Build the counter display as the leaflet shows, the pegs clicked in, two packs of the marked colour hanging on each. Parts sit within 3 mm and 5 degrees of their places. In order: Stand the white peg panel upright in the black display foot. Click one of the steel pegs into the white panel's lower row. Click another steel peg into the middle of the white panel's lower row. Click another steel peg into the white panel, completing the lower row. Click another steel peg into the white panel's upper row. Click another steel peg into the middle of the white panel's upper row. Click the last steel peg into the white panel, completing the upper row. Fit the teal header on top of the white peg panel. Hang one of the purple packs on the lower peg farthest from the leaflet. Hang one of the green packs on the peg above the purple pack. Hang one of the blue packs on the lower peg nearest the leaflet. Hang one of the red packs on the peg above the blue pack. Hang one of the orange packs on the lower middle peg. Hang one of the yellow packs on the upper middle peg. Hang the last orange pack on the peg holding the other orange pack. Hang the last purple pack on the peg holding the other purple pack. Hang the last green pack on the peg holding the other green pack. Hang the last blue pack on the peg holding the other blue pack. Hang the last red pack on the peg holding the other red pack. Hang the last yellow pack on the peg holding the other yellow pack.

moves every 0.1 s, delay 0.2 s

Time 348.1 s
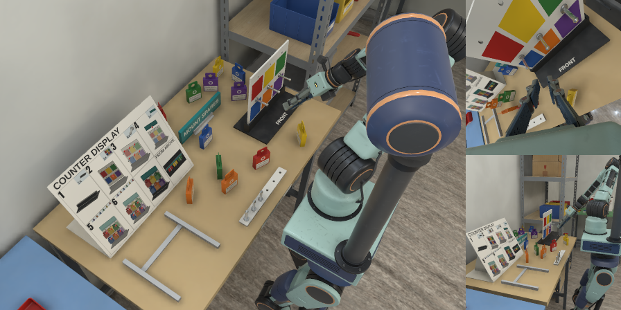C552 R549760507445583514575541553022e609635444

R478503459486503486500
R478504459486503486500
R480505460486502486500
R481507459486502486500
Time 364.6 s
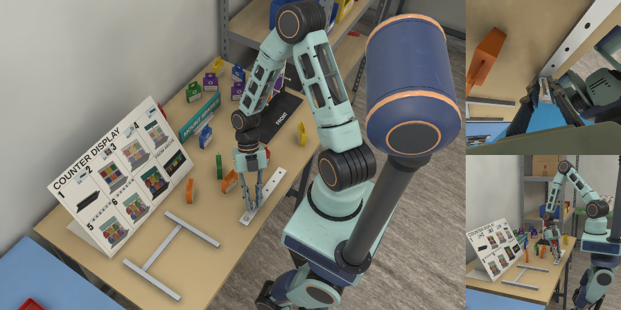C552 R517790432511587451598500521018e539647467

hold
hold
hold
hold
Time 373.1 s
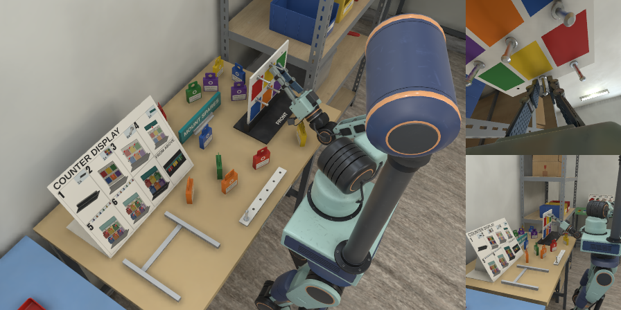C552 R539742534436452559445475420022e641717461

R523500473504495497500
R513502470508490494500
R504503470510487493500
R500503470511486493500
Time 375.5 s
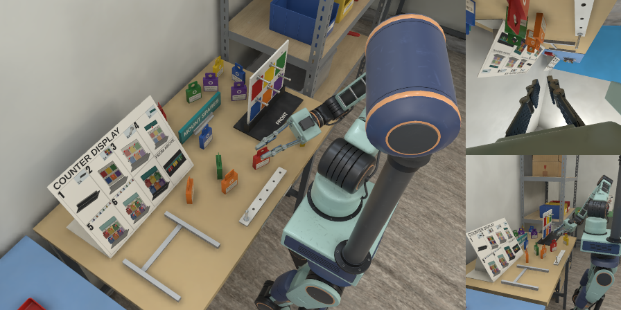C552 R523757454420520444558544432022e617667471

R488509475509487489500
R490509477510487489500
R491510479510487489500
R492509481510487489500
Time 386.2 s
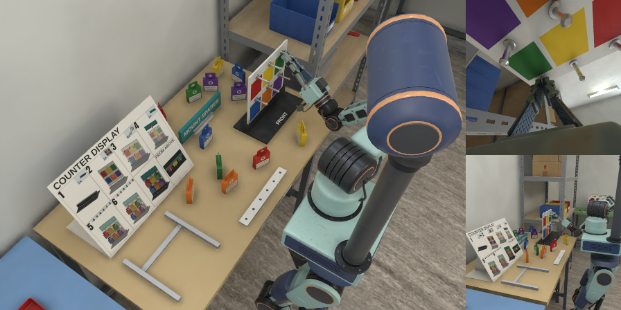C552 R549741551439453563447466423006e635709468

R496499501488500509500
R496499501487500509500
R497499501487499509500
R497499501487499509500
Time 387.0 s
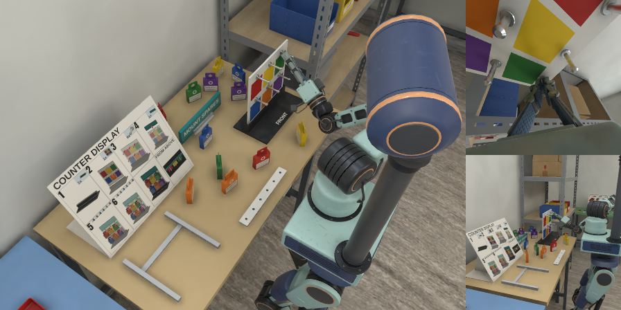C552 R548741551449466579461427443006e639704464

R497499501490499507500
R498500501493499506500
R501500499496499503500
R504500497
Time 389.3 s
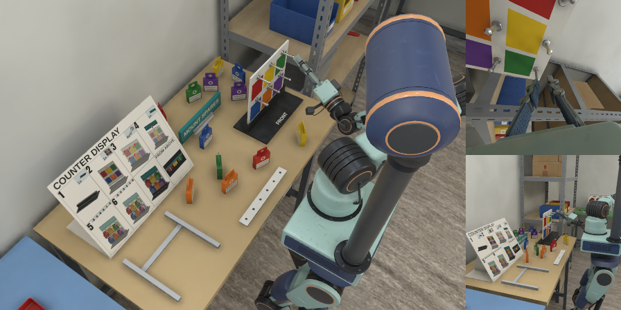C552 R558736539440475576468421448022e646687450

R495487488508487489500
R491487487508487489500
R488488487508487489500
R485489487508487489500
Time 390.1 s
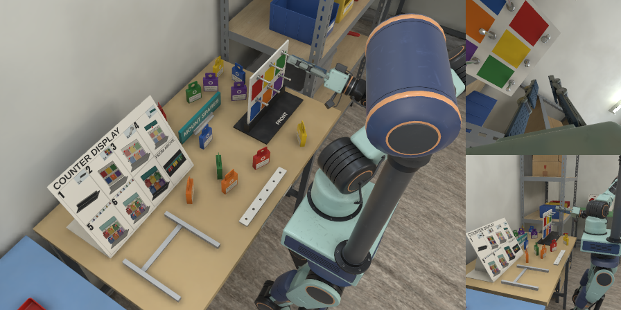C552 R549726528409488541471448420030e635664451

R466493487508487490500
R464494488508487490500e480485510
R463495488508487490500e479485509
R462494487509487489500e476483509
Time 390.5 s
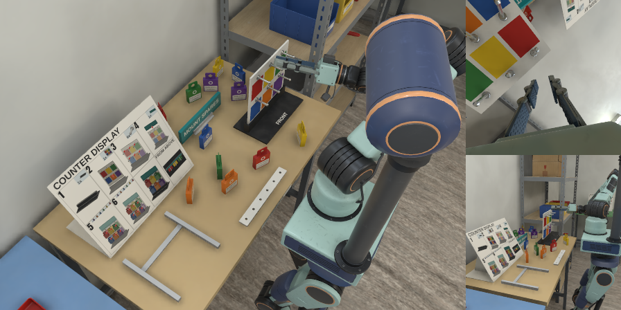C552 R537723523403498523479461410030e628658454

R462495487508487489500
R462495487508487490500
R462495487509487490500
R462495487509488489500
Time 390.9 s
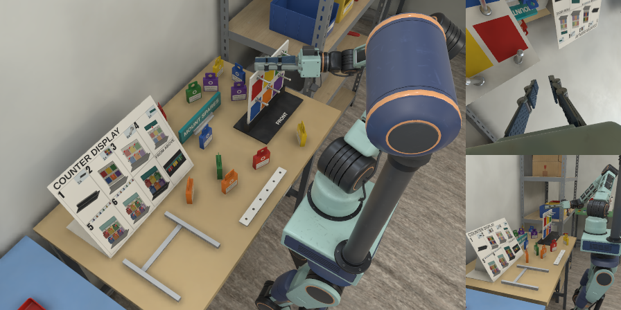C552 R519720516401514502495476403030e615649459

R464497489508488489500
R465499491508487489500
R468504493508487489500
R471507495508487490500
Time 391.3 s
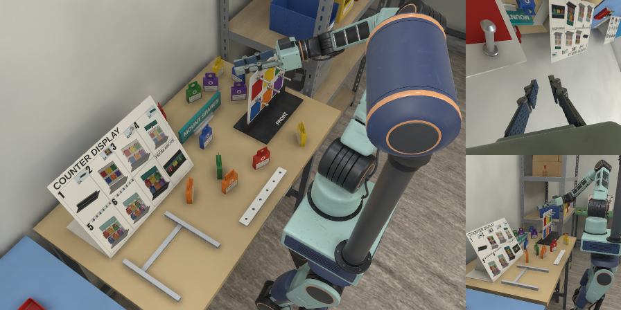C552 R504719512405528488509488401030e604644461

R474511498508487490500
R476515501508488490500
R479519503509488490500
R482523506509487489500
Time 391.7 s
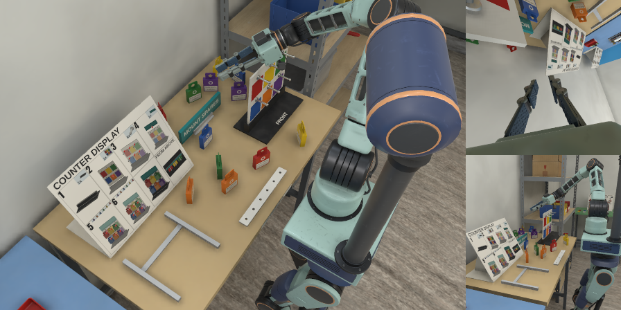C552 R490723510416546472530498405030e588643468

R485527509508488489500
R486530510508488490500e473518518
R488532512509487490500e472520518
R489533513509488489500e468520516
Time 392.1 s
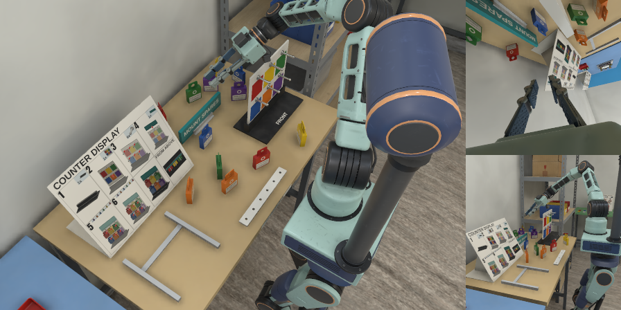C552 R483733512431563464548503412030e575650476

R489533513509488489500
R489534513509487490500
R489534514509487490500
R489534513509488490500
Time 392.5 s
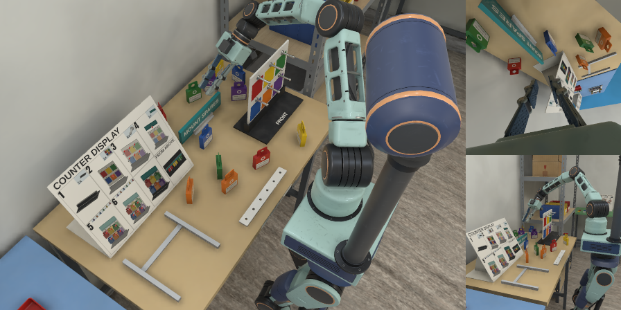C552 R478747518449577461565505424030e560660483

R490532512509488490500
R490531512508488490500
R492525510507490492500
R494518507505493494500
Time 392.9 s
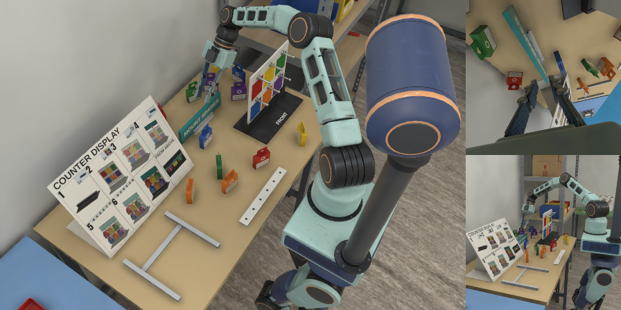C552 R473761524469588463579502439030e544672485

R498508504
R499503501
hold
hold
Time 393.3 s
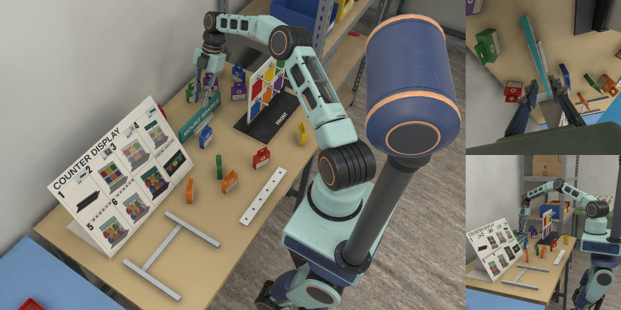C552 R471768527478591466584500446030e538677486

hold
hold
hold
R500512501
R500524501
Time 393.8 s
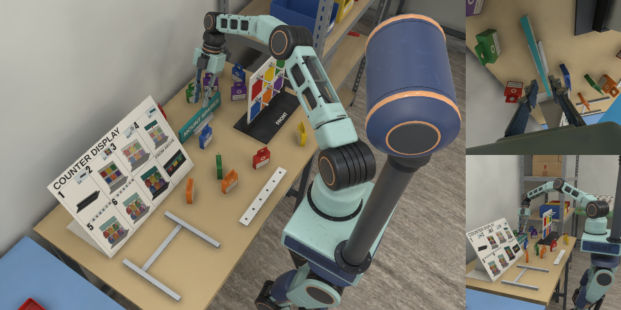C552 R471768527478592466584500446030e538676485

R500528500
R500524500
R500520500501500500500
R500517500
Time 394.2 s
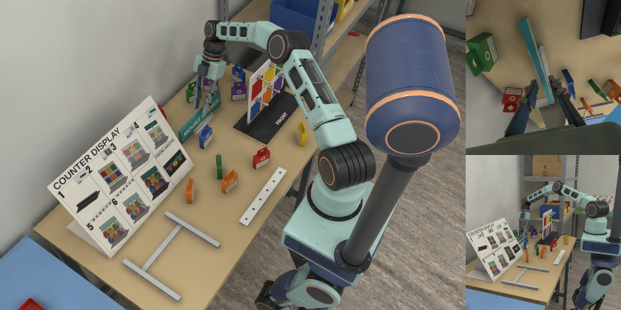C552 R471777527478591466584500446030e538681487

R500510500
hold
hold
R500500500500500500470
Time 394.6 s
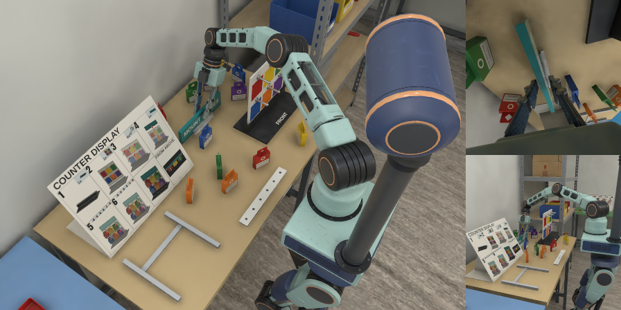C552 R471783527478592467584500446030e537685488

hold
hold
hold
hold
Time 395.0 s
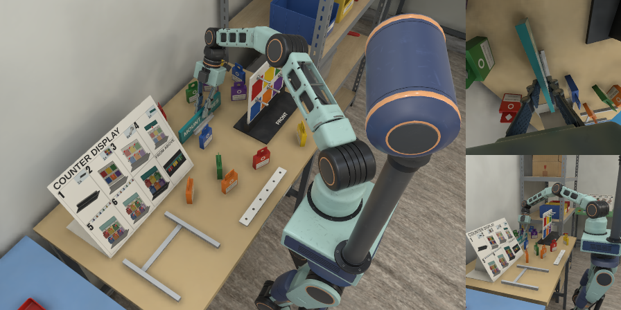C552 R471783527478592467584500446012e537685488

hold
hold
hold
R500485500
R501471500
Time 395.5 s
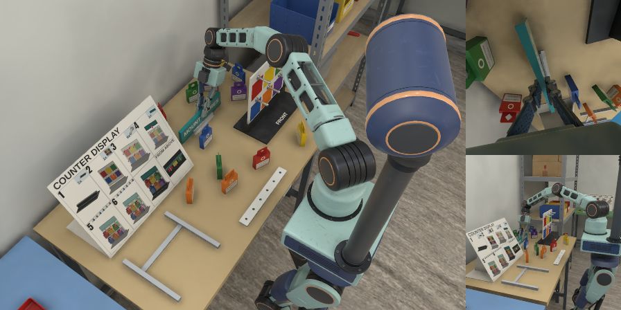C552 R471783527478592467584500446012e537685488

R507461503e510477495
R514459505501500499500e513477498
R521457507e515475496
R524456508501500499500
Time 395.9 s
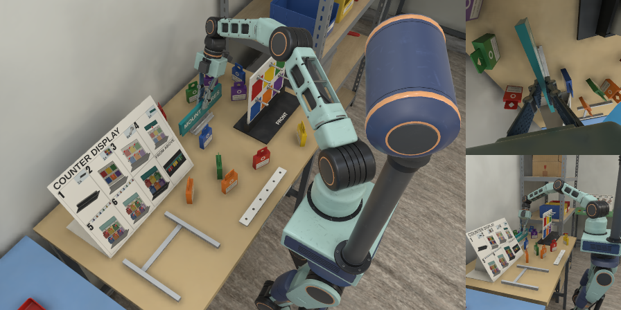C552 R474768528479592468584500445012e541675486

R526457509501500499500
R528457510501500499500
R531458510501500499500
R534461509
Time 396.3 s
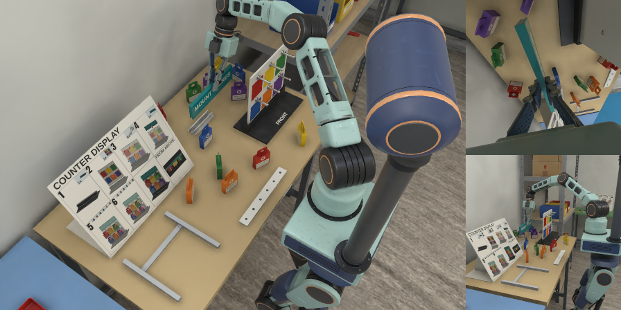C552 R485749532480593470584501445012e547664483

R539468509500501499500
R543473509
R544473508
R543472507499500500500
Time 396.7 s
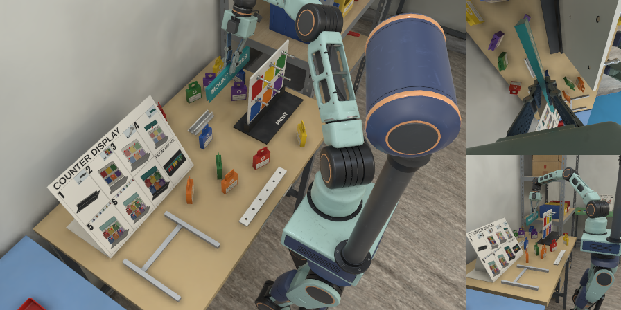C552 R502734536480594471583501444012e556656479

R542469507498500501500
R540466508498500501500
R538467508498500501500
R536471507498500501500
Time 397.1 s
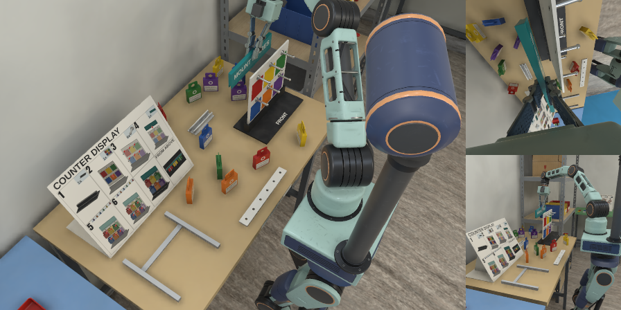C552 R520721539478593470583501444012e564652478

R527487505498500500500
R516502503498500500500
R506506502
hold
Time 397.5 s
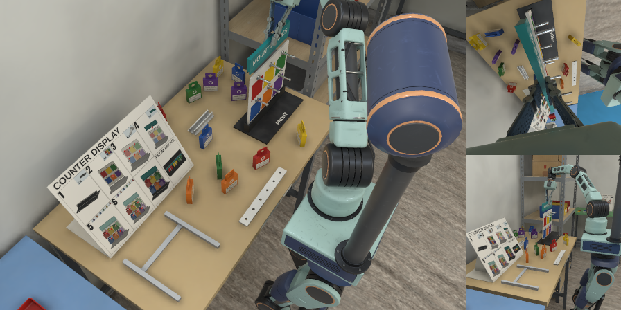C552 R532714541478592468583500444012e568653479

hold
R500500499
hold
hold
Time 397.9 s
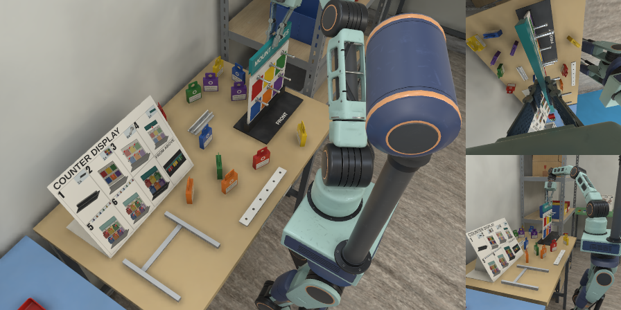C552 R533715542478592467583500444012e569654480

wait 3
R500501500
R501504500
R502505500e506501500
R501505501500501501500
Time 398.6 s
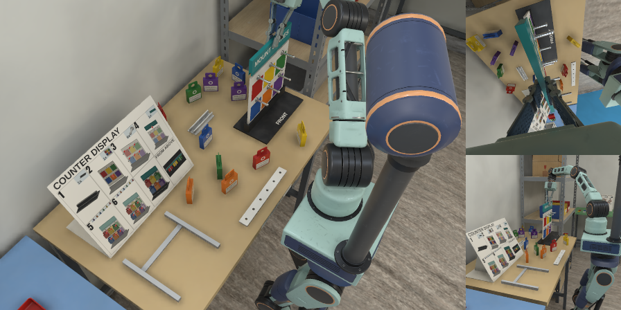C552 R533716542478592467583500444012e569654480

R500505500
R500506500
R500505500
R500506500
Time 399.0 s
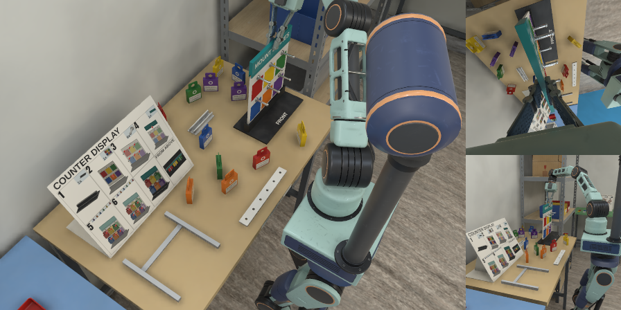C552 R533718542477591467582501443012e571655480

R500506500
R500505500
R500503500
hold
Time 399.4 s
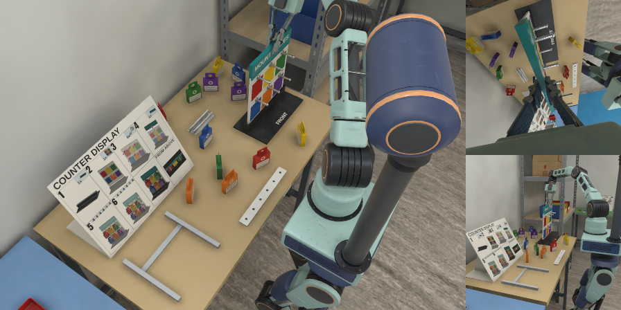C552 R533720542477591467583501444012e571655480

R500500500500500500500
hold
R500500500500500500520
hold
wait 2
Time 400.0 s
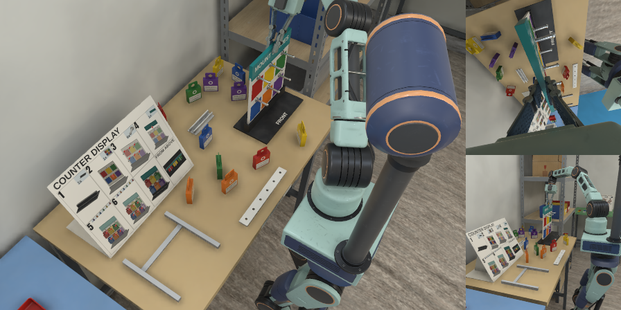C552 R533721542477592467583501443016e571655480

hold
hold
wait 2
R499485501
R496471502502499500524
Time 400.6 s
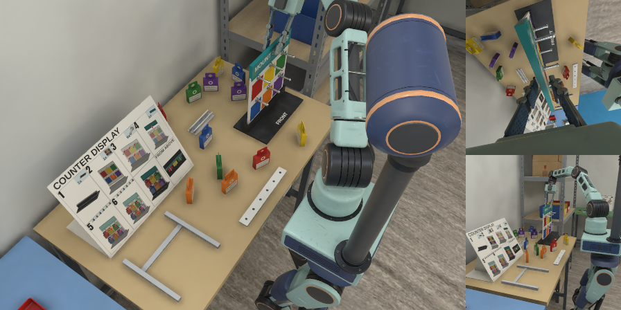C552 R533721542477592467582501443032e571655480

R485472506507495498500
R475483510512492496500
R468494513515491495500
R468502513515490495500
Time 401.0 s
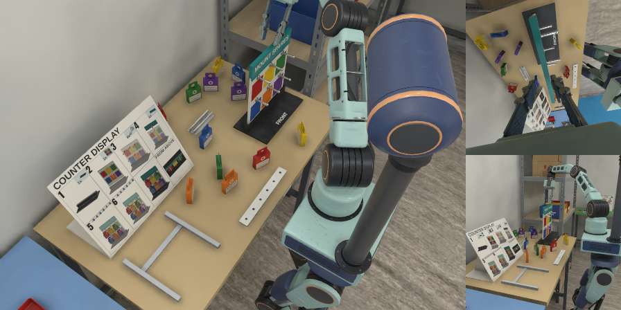C552 R527710544481595475586504449051e565653478

R468510514515490495500
R468517515516490495500
R468523515516490496500
R468527514516490496500
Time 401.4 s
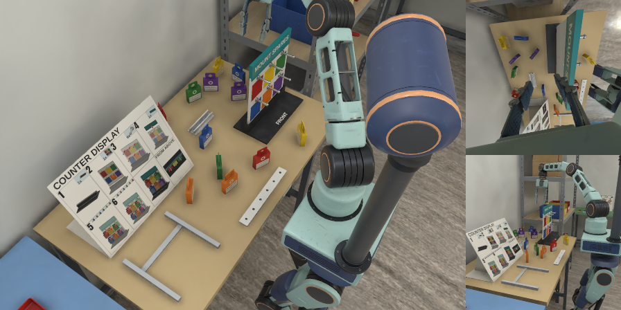C552 R513714550491599495593507464056e556649474

R468533514516491495500
R468538514516491495500e485500496
R469542513515491496500
R471544513514491497500
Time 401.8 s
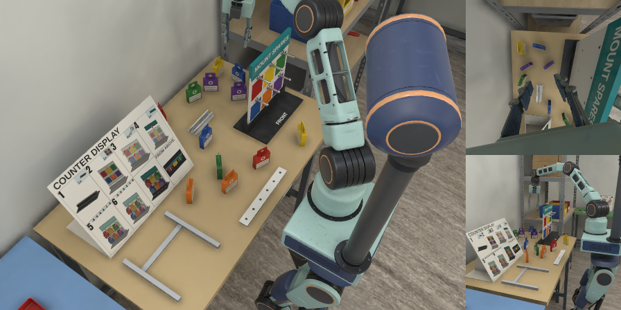C552 R499728557497598517598506479056e549649472

R472545512514491497500
R474547511513492497500
R475547511512493497500
R478545510512493497500
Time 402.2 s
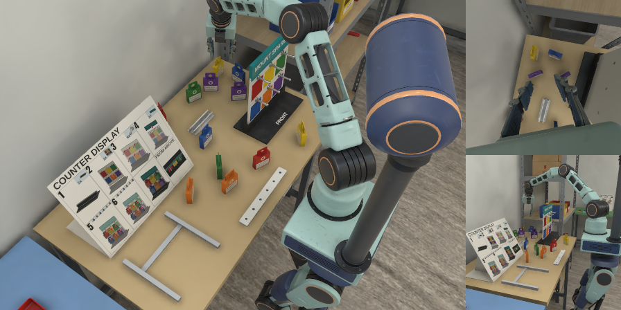C552 R487747562499593536600504494056e539653473

R482537507510494498500
R488526504507496499500
R494514502
R499505501
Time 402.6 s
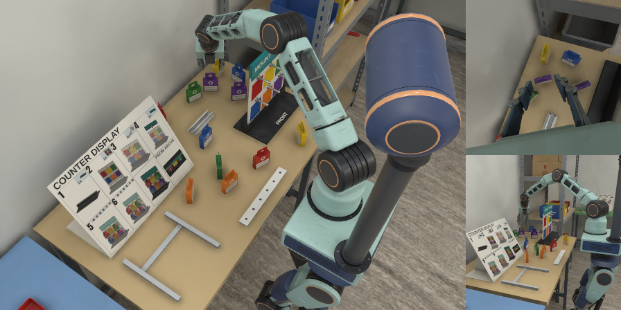C552 R479762566499587548600500503056e529660473

R501500501500500500500
hold
hold
R500509502
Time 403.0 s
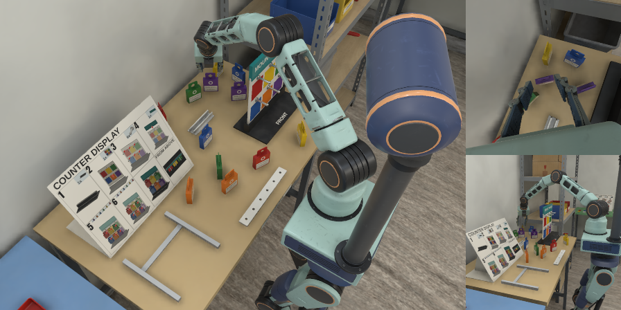C552 R478764566499587549600500503056e529661473

R500518504
R500522505e497515508
R500520505e498514507
R500517505501499500500e497513506
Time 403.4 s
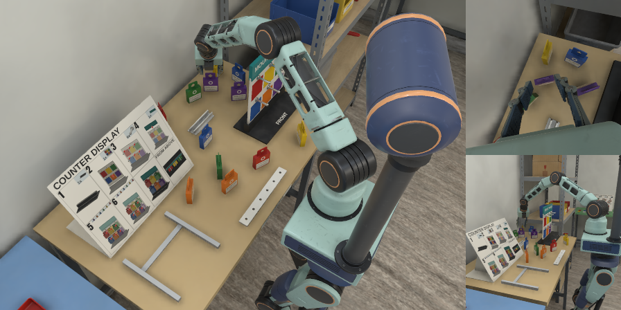C552 R478770567499587549600500503056e528665475

R499514504
R500508501
hold
hold
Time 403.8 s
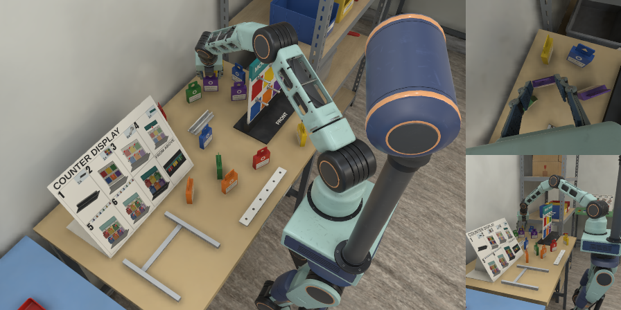C552 R478776569498587549600500504056e527669477

R500500500500500500478
hold
hold
hold
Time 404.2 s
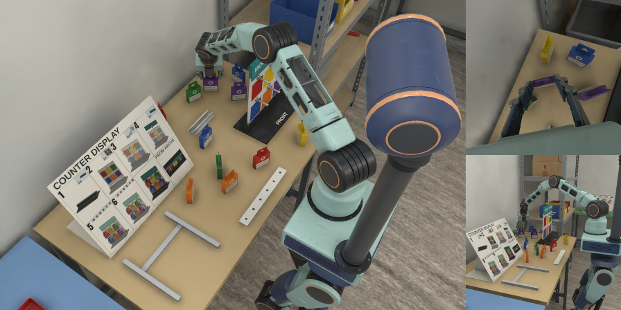C552 R478776569498587549600500504047e527669477

hold
hold
R500500500500500500492
hold
hold
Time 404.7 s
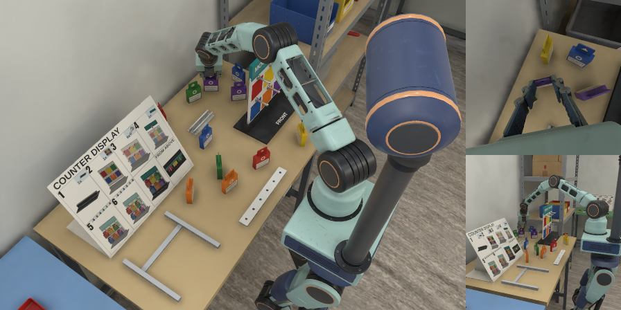C552 R478776569498587549600500504039e527669477

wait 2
R503485499
R507469498499499500500
R513456496498497499500
R518452495497496499500
